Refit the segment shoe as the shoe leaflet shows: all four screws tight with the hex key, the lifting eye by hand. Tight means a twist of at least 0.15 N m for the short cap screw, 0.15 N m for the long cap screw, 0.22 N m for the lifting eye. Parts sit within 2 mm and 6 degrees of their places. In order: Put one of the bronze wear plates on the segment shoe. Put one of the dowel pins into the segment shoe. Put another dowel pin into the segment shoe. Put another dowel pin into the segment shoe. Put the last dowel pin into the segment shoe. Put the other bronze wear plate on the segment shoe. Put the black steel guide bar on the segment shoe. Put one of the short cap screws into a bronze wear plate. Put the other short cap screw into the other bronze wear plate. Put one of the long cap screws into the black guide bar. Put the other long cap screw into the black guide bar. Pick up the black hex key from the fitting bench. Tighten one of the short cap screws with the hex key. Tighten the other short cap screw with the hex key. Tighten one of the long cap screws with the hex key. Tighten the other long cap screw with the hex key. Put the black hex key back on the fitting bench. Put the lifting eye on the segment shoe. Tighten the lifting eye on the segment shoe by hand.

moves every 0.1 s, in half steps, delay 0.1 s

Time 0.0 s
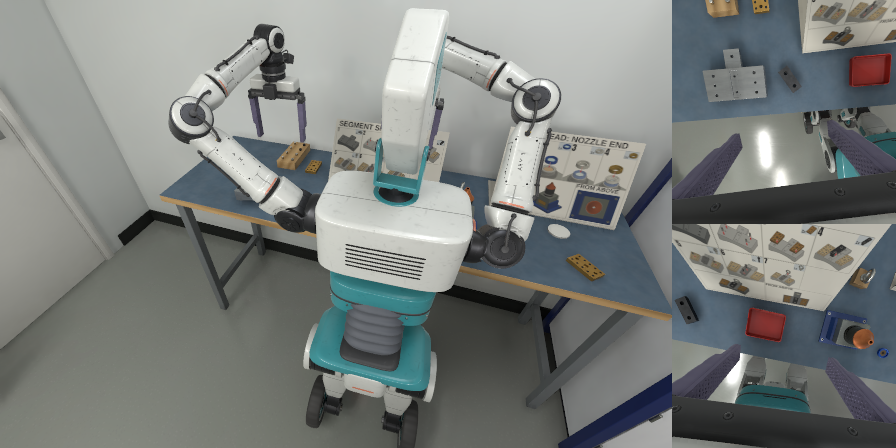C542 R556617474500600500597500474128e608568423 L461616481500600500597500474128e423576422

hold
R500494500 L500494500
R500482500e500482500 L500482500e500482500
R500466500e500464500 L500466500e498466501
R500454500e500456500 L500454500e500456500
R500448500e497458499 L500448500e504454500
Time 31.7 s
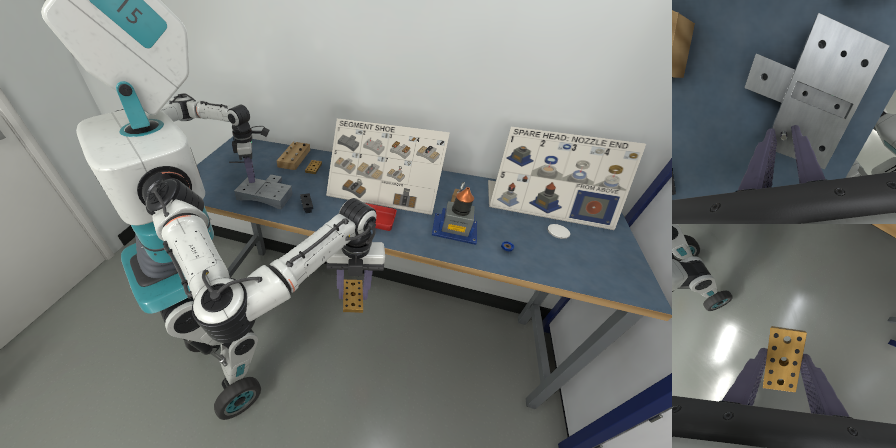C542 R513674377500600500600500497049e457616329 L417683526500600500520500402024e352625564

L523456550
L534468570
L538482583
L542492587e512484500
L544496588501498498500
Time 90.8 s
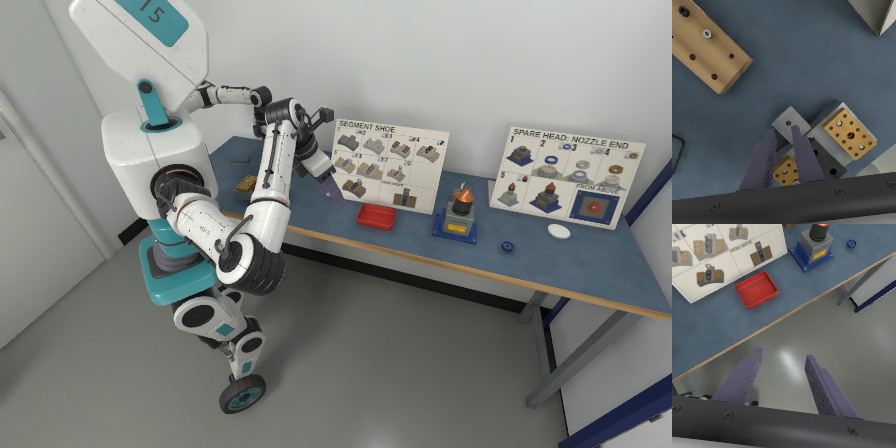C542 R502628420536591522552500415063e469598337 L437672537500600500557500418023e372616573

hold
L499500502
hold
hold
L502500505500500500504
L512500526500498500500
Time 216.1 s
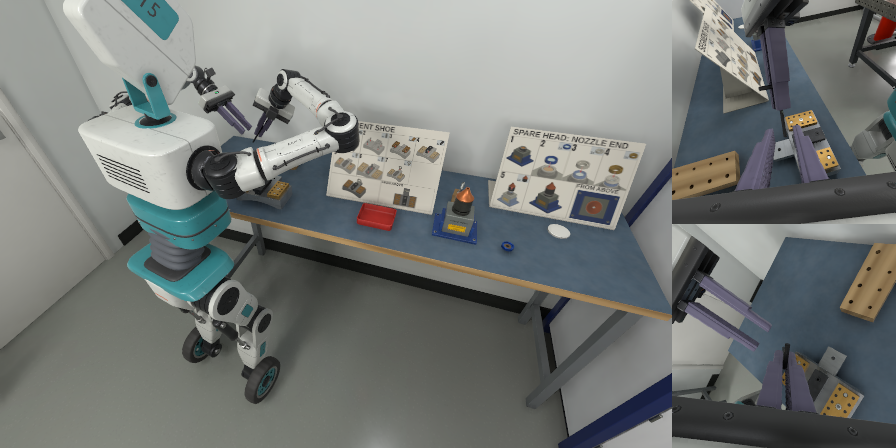C542 R430636530446579529582557498005e507595447 L420635536569563463453500412028e304621552

R499500498466550518500
hold
R500500500498502501500
hold
L502502499
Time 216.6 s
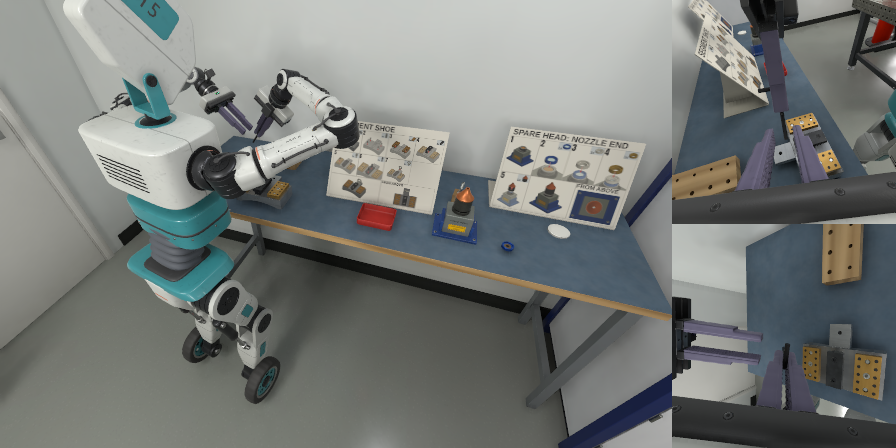C542 R430636530446579529569562462005e506591446 L420635536569562463452500412028e304622552

L513512491
L526524485
L529526485
L524524486e518502505
L519516489
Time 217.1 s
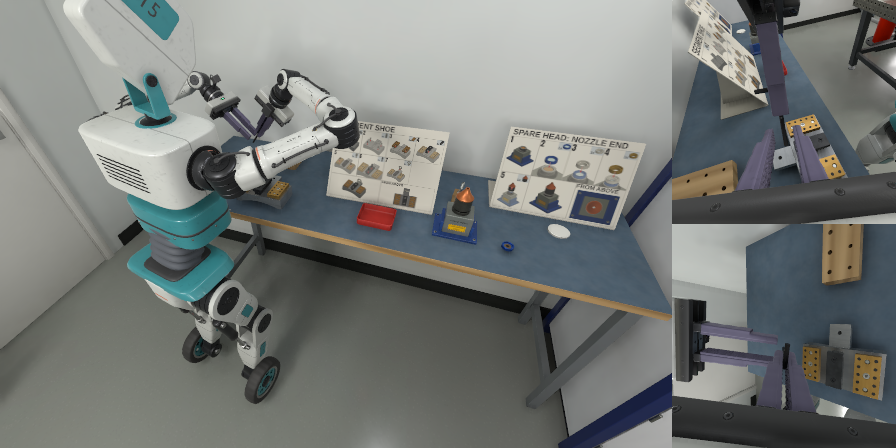C542 R430636530446579529569562462005e506591446 L425640533569562462452500412028e307624553

L513510494
hold
hold
hold
L500500500500500500472
hold
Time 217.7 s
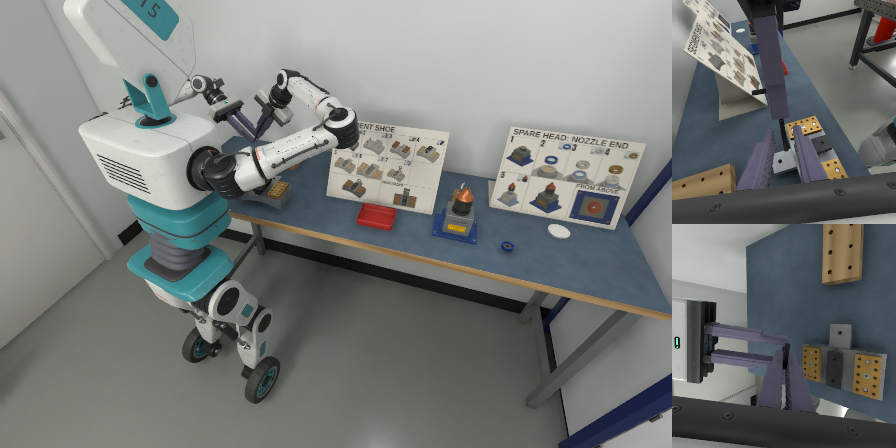C542 R430636530446579529569562462005e506592446 L427642531569562463452500412028e309624553

hold
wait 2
R500500500 L499500498
hold
R500500500498500501500
hold
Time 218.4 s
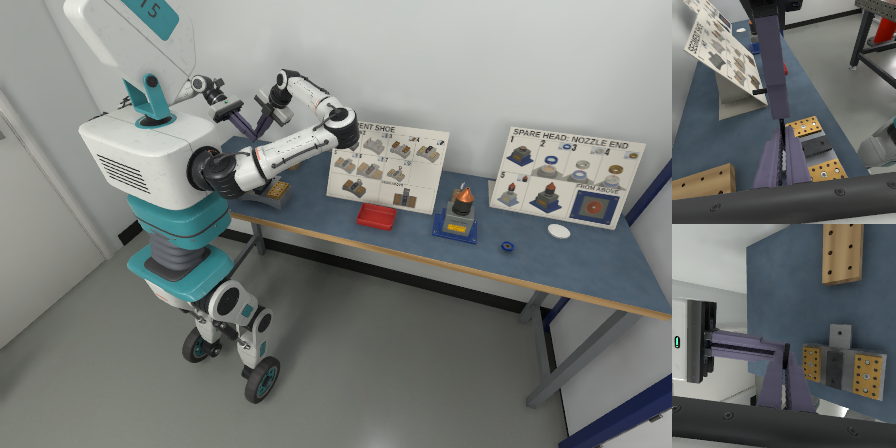C542 R430636530446579530569562462005e506592446 L427642532569562463453500412006e309624553

hold
R500500500500500500524
hold
hold
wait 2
R500500500
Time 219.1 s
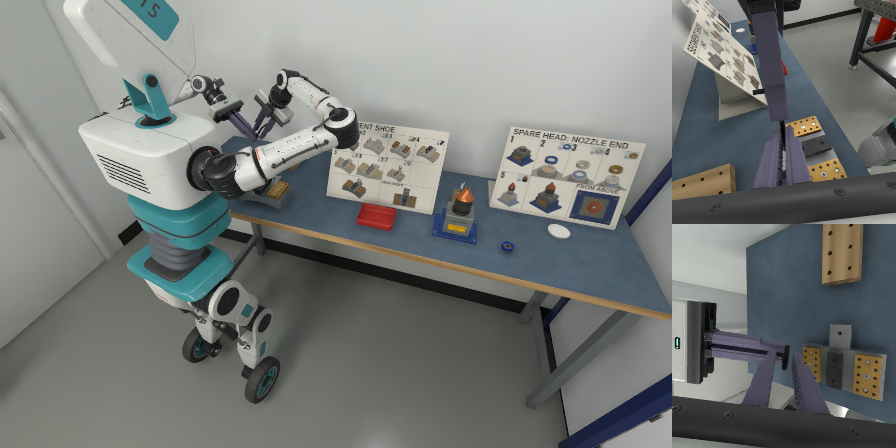C542 R430636530446579530569562462029e506592446 L427642531569562463452500412006e309624553

hold
hold
R507490495
R516476491
R523466487
R524464486 L498502504499500503500
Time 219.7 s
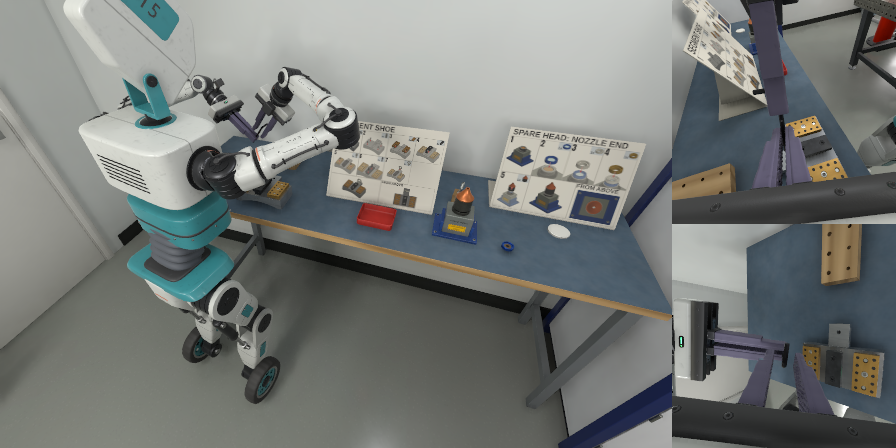C542 R432633529446579530569562462029e506591445 L427642531569562463452500412006e309624553

R529460485 L485516517502496513500
R534458482499500498500 L471532532503492525500
R553464468500502486500 L458544548504488531500
R573474455501504473500 L449552560505488533500
R584490442502506467500e506482438 L444556563505488533500
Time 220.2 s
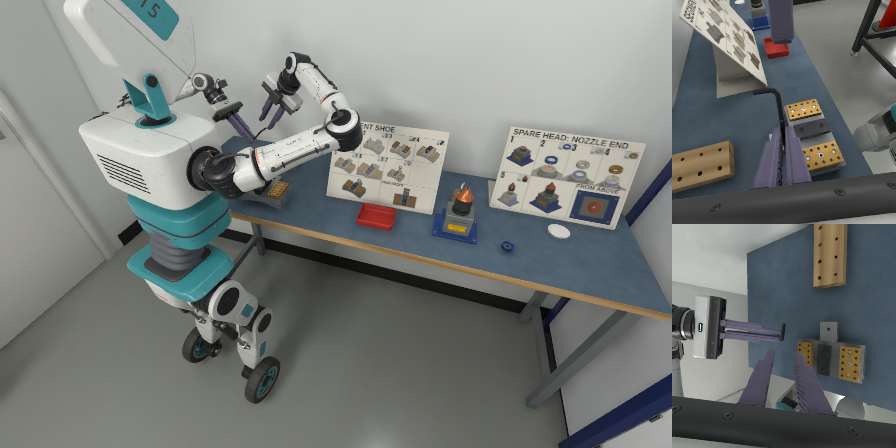C542 R442623523450581530571559462029e508589438 L421648538561572467458495410006e309622554

R591506435501506466500e507492429 L442556564505486533500
R593514431501506466500e506506428 L442556564507486532500
R593516431501506466500e505514429 L442556564509486530500
R594516433501506466500 L442556567509484530500
R594516433502506464500 L442554567509484530500
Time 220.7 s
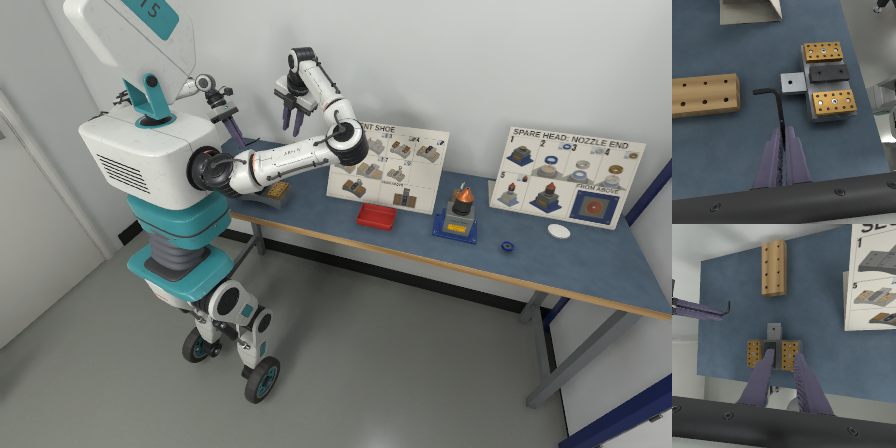C542 R467624506479591534584535458029e509589419 L406664556540589478472489405006e307619553

R592516432502506464500 L442556564510484529500
R590516436501506466500 L444556563512484528500
R578512444499508464500 L444558560512484528500e509496503
R563508457501506466500 L451558556512484528500
R536504478501504480500 L460552544514484527500
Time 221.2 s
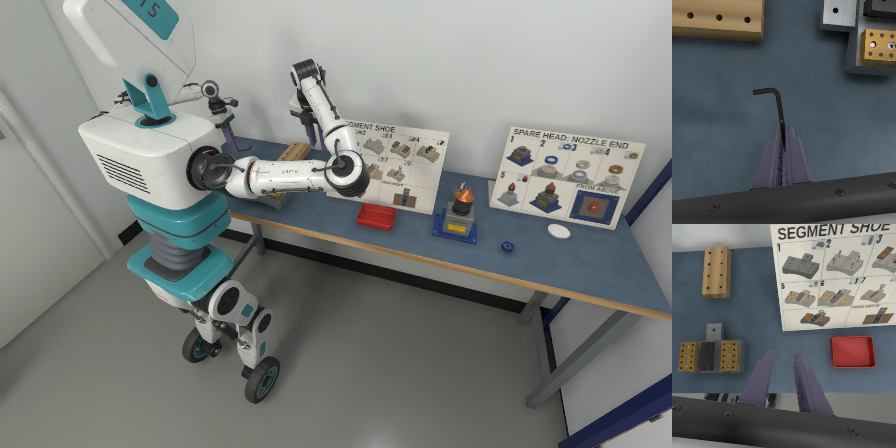C542 R491627488511592537588508453029e509598401 L390679573517598491490492401006e308619554

L470544528513486525500
R502502499499500498500 L486526515509490516500
hold
hold
hold
